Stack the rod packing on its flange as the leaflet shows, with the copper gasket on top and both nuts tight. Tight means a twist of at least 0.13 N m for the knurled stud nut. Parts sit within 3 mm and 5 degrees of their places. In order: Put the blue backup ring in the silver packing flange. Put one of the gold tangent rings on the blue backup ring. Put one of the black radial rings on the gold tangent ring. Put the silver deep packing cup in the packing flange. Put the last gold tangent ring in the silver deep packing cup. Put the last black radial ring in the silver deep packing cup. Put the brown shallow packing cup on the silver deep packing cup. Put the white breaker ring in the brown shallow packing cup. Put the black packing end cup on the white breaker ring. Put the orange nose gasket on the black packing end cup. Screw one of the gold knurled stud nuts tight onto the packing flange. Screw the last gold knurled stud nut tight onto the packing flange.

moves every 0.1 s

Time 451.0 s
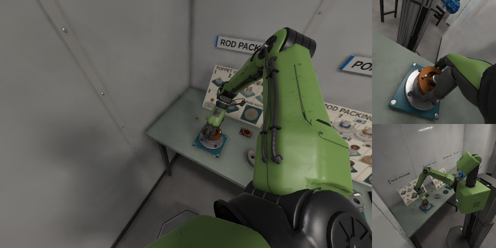C549 R539635353499600502439501420089t517501625i522605624m503605625r477592623e560531332 E474549

R499501499e499504500
R499500499e499503500
R499500499e499503500
Re499503500
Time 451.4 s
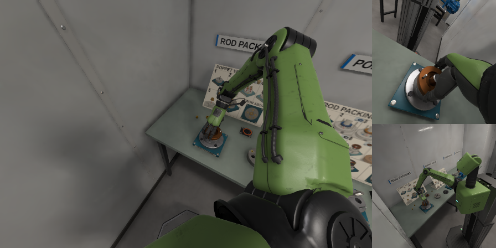C549 R539634353499600501439501420089t517501625i522605624m503605625r477592623e560530332 E474549

R499500499
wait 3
R499503499t499521500i499492502m501493501r502495500
Rt500503500i500499500m500499500r500499500
Rt500499500i500501500m500501500r500501500
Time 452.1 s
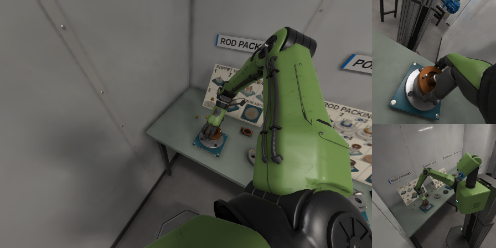C549 R539634353499600502439501420090t517500625i522605624m503605625r477592622e560530332 E474549

Rt500498500i500502500m500503499r500503500
Rt500498501i500504500m500504499r500504500
Rt500493499i500504499m500506497r501510500
R500500500t499485495i499506496m501510494r504516497
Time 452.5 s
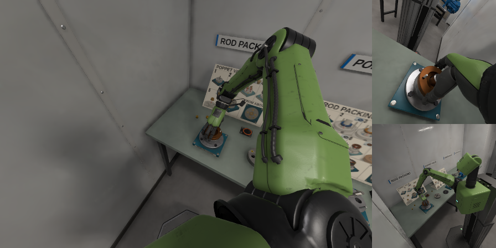C549 R539635353499600502440501420096t517495625i522609623m503610623r477598623e560531332 E474549

Ri499504497m501506496r507514496
Rt498492496i499502498m501501500
R500498500i500502498m500496502r506503498
R500492500t499499499i500503498e500493500
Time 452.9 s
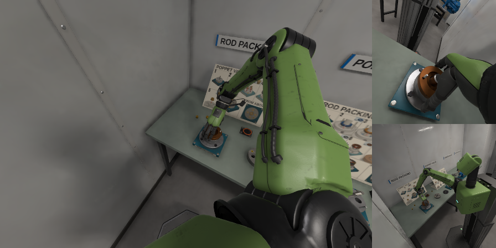C549 R539635353499600501440501420096t515483620i521609623m504614621r484612619e560531332 E474549

R499483500t500499500i500503498m500498501r503501500e499484500
R499477500i500503498e499478500
R500479499i500503498r501500500e500479500
R501485500i500504497e500485500
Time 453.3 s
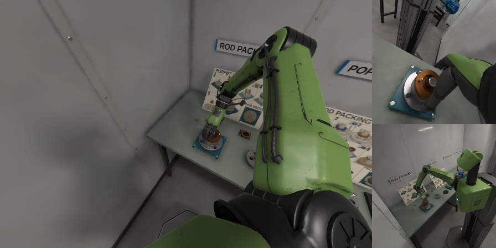C549 R539634353499600502440501420096t515482620i521608623m504612622r487613618e560530332 E474549

Ri500504497
hold
R499501500
hold
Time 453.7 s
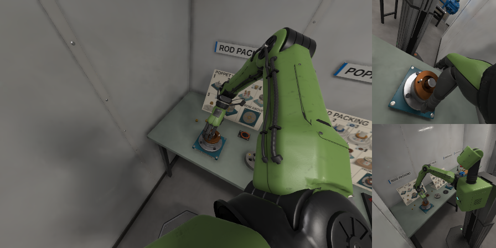C549 R539635353499600501439501420096t515482620i521608623m504612622r487613618e560531332 E474549

hold
hold
Rt500501500i499503498m500487501r500495501
Rt500503502i497501500m500461494r500470501
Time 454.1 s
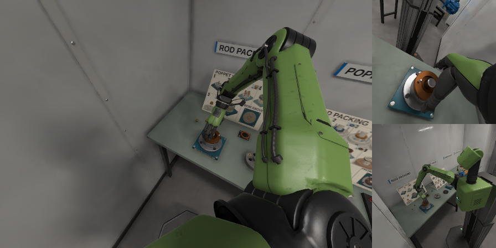C549 R539635353499600502439501420096t515482620i520608623m504609622r488611619e560530332 E474549

Rt500504503i496499500m501438469r501437481
Rt500506503i496498500m502449454r502438456
Rt500504502r503464450
Rm501494486
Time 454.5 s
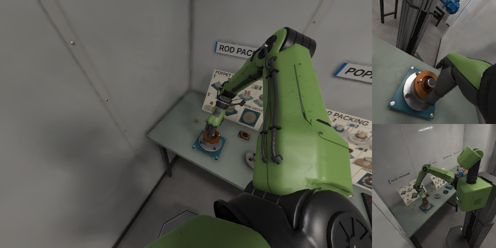C549 R539635353499600502440501420073t515487623i516606623m506545580r489541579e560530332 E474549

Rm501499494
Rr500500496
Rm500500497
Rt500507501i500488502
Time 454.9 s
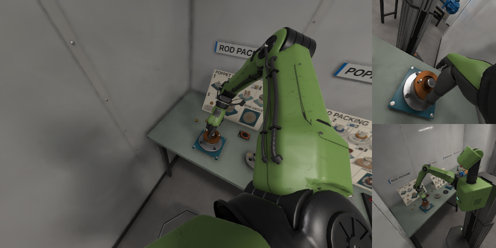C549 R539635353499600502440501420072t515488623i515606623m506544574r490541566e560530332 E474549

Rt500514501i500481497
R500499499t500514501i500484495
Ri500490491
Ri500495492
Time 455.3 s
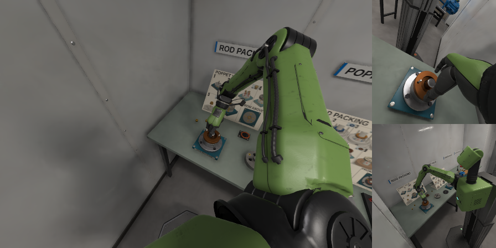C549 R539634353499600501439501420046t515504626i515585619m506544574r490541566e560530332 E474549

R500500500t500501497i500497494
Rt500505493
Rt500505492
Rt499503493
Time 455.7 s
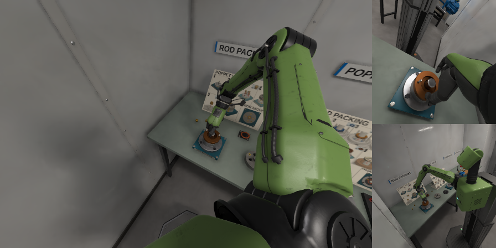C549 R539635353499600501439501420039t516509619i515582613m506544574r490541566e560530332 E474549

R500500500t500503494i500499500
Rt500504501i500495499m500500499r500500499
Rt500500499i499500500m500499500r500499500
R500500500t500501497m500500501
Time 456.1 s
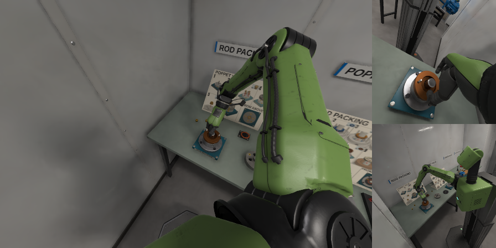C549 R539635353499600501439501420035t515512616i515579612m506543574r490540565e560531332 E474549

Rt500500496m500500501r500500501
Ri500501500
R500497500
R500490500e500491500
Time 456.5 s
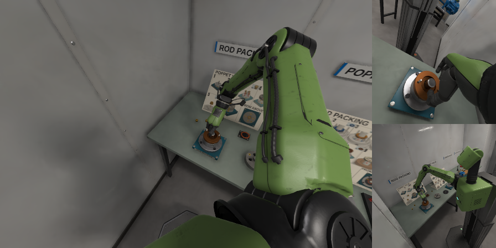C549 R539634353499600501439500420036t515512612i515582613m506543575r490540566e560531332 E474549

R500484500e500484500
R500482499e499482500
R500488499e500488500
hold
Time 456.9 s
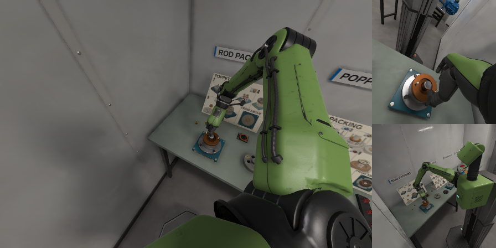C549 R540635353499600502440501420036t515512612i515582613m506543575r490540566e560531332 E474549

hold
hold
hold
hold
hold
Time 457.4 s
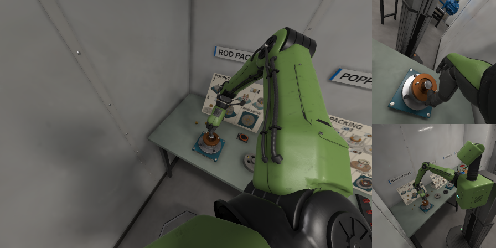C549 R540634353499600501439501420036t515512612i515582613m506543575r490540566e560531332 E474549

R500500501501501500500
R501501503502503500500
R503501505504505501500
R504501508506507501500
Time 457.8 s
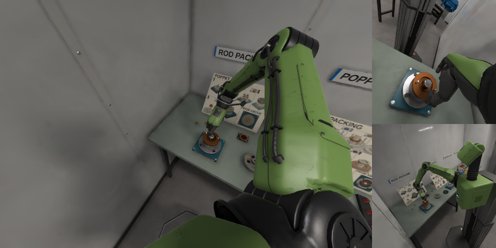C549 R540635354499600504437503423036t515512612i515582613m506543575r490540566e562530331 E474549

R505502511508509501500
R506502513509511501500
R507502516511513502500
R508501518513515503500
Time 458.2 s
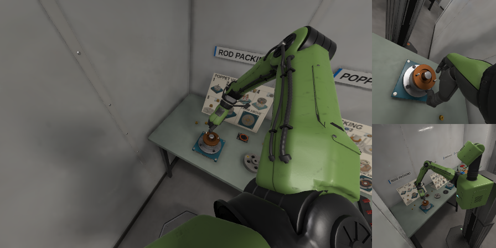C549 R542636360499599517426510434036t515512612i515582613m506543575r490540566e569530328 E474549

R509501520514518503500
R510500521514520503500
R512498523514522504500
R513497524515524505500
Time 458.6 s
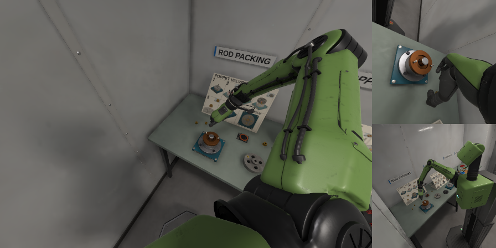C549 R546636370501593536410517460036t515512612i515582613m506543575r490540566e581530322 E474549

R514496523515525506500
R515495522515527506500
R516493521515528507500
R517492519515529508500
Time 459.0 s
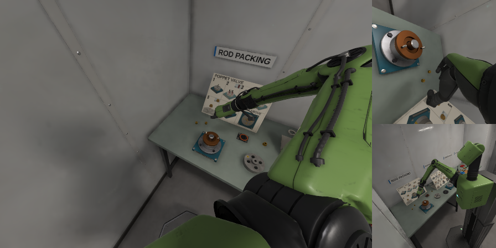C549 R552634380511585552401513499036t515512612i515582613m506543575r490540566e594535314 E474549

R518491517514530509500
R519491514513531510500
R519491511512531510500
R518491507511531511500
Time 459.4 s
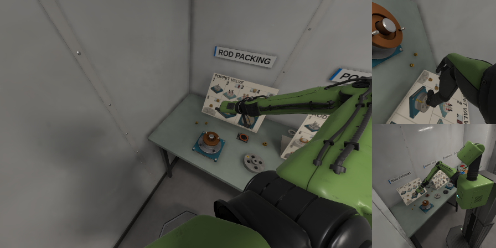C549 R560630387524577559410496543036t515512612i515582613m506543575r490540566e605546304 E474549

R517492503509530511500
R516493499508530512500
R514494496507529512500
R512496492507528512500
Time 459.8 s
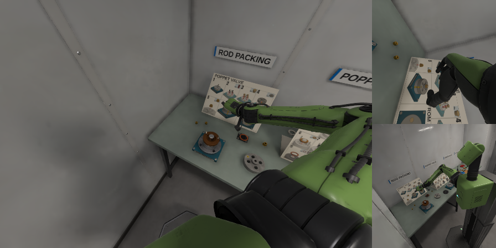C549 R567627388536576555438476574036t515512612i515582613m506543575r490540566e611559296 E474549

R510497489506527512500
R507498487504525512500
R505498487503524511500
R503499486502522511500
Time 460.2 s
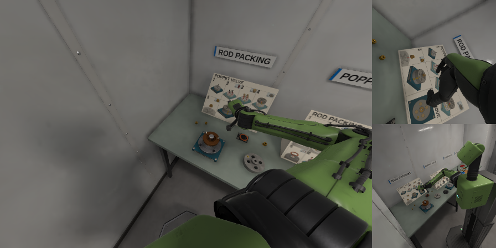C549 R571626383541579545473463589036t515512612i515582613m506543575r490540566e611574290 E474549

R501500485501520510500
R500500485501518509500
R498501486500516509500
R498500487500514508500
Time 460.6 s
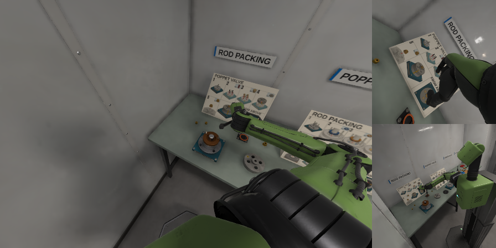C549 R571626376540585536503460592036t515512612i515582613m506543575r490540566e608586287 E474549

R498501488500512506500
R498500489500509505500
R498501491500507504500
R498500494500505503500
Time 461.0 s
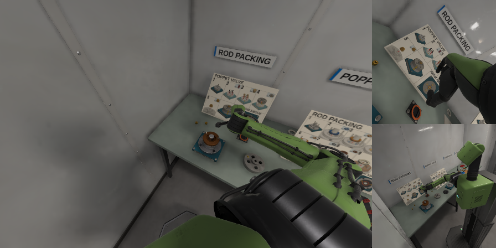C549 R570627372537588530519461590036t515512612i515582613m506543575r490540566e606592286 E474549

R498500497499503502500
R499500499
hold
R501500500500500500500
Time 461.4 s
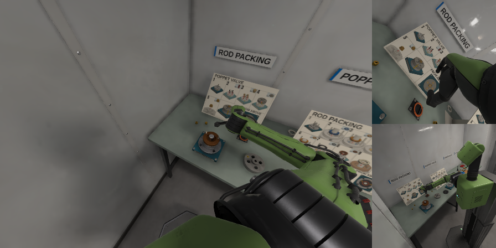C549 R570627371537588529522462590036t515512612i515582613m506543575r490540566e605594285 E474549

hold
B500500499
B500500491
B500500476
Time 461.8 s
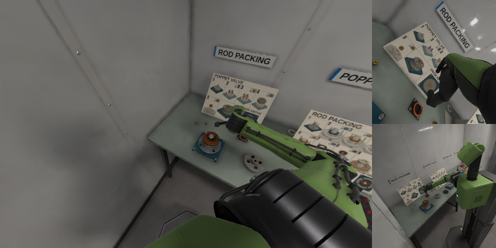C549 R570627371537588529522462590036t515512612i515582613m506543575r490540566e605594285 E474549

B500500457
R502500499 B500500442
R502500498500500500500 B500500434
B500500434
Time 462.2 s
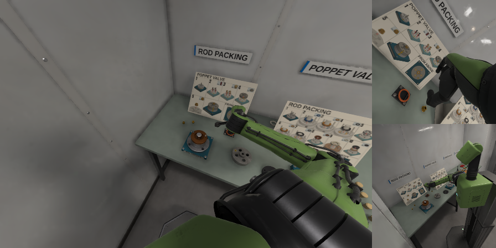C549 R570627371537588529522462590036t515512612i515582613m506543575r490540566e605593285 E474549

B500500442
B500500455
R499499501 B500500473
B502500489
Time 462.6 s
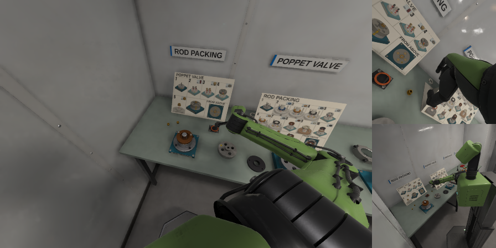C549 R570627371537588529522462590036t515512612i515582613m506543575r490540566e605593286 E474549

R498499501 B510500495
R498500501 B522500490
B535499483
B547499477
